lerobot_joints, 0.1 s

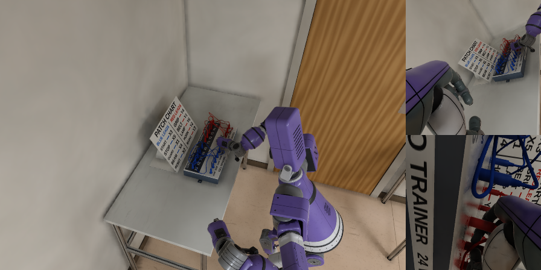R joints 91 69 -101 112 -6 -80 41, 505 -449 67, 18 -89 -42, 98 19 0, 0, tips 14 35 106, 19 56 109, 6 45 63, -10 43 56. L joints 103 112 -41 106 145 -86 -40, 288 382 415, 16 -22 -96, -59 76 -27, 10, tips 18 -29 106, 18 -65 107, 6 -43 75, -10 -40 66. Torso joints 440. Base. Camera 158 894 1466, 25 -67 -70, -94 -34 -1
{"right_j1.pos": 91.1, "right_j2.pos": 69.0, "right_j3.pos": -101.5, "right_j4.pos": 111.8, "right_j5.pos": -5.8, "right_j6.pos": -80.0, "right_j7.pos": 41.3, "right_grip.pos": 0, "right_thumb_x.pos": 14.4, "right_thumb_y.pos": 35.3, "right_thumb_z.pos": 105.9, "right_index_x.pos": 18.9, "right_index_y.pos": 56.0, "right_index_z.pos": 109.0, "right_middle_x.pos": 6.3, "right_middle_y.pos": 44.7, "right_middle_z.pos": 63.4, "right_ring_x.pos": -9.9, "right_ring_y.pos": 42.8, "right_ring_z.pos": 56.3, "left_j1.pos": 102.6, "left_j2.pos": 111.5, "left_j3.pos": -41.3, "left_j4.pos": 105.8, "left_j5.pos": 145.3, "left_j6.pos": -85.7, "left_j7.pos": -40.3, "left_grip.pos": 11, "left_thumb_x.pos": 17.8, "left_thumb_y.pos": -29.1, "left_thumb_z.pos": 106.3, "left_index_x.pos": 17.7, "left_index_y.pos": -65.5, "left_index_z.pos": 107.5, "left_middle_x.pos": 6.2, "left_middle_y.pos": -43.3, "left_middle_z.pos": 74.6, "left_ring_x.pos": -9.9, "left_ring_y.pos": -40.3, "left_ring_z.pos": 65.7, "t1.pos": 440.1, "forward.pos": 0.0, "left.pos": 0.0, "turn_left.pos": 0.0}

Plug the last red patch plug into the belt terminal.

{"right_j1.pos": 91.6, "right_j2.pos": 69.7, "right_j3.pos": -101.0, "right_j4.pos": 113.1, "right_j5.pos": -5.5, "right_j6.pos": -80.7, "right_j7.pos": 40.4, "right_grip.pos": 5, "right_thumb_x.pos": 18.0, "right_thumb_y.pos": 30.8, "right_thumb_z.pos": 106.8, "right_index_x.pos": 18.4, "right_index_y.pos": 63.1, "right_index_z.pos": 107.5, "right_middle_x.pos": 6.3, "right_middle_y.pos": 43.8, "right_middle_z.pos": 70.0, "right_ring_x.pos": -9.9, "right_ring_y.pos": 41.7, "right_ring_z.pos": 64.0, "left_j1.pos": 102.7, "left_j2.pos": 111.6, "left_j3.pos": -41.3, "left_j4.pos": 105.7, "left_j5.pos": 145.3, "left_j6.pos": -85.8, "left_j7.pos": -40.3, "left_grip.pos": 11, "left_thumb_x.pos": 17.2, "left_thumb_y.pos": -28.7, "left_thumb_z.pos": 106.3, "left_index_x.pos": 17.3, "left_index_y.pos": -65.2, "left_index_z.pos": 107.5, "left_middle_x.pos": 6.2, "left_middle_y.pos": -43.6, "left_middle_z.pos": 74.1, "left_ring_x.pos": -9.9, "left_ring_y.pos": -40.6, "left_ring_z.pos": 65.3, "t1.pos": 440.0, "forward.pos": 0.1, "left.pos": 0.0, "turn_left.pos": 0.0}
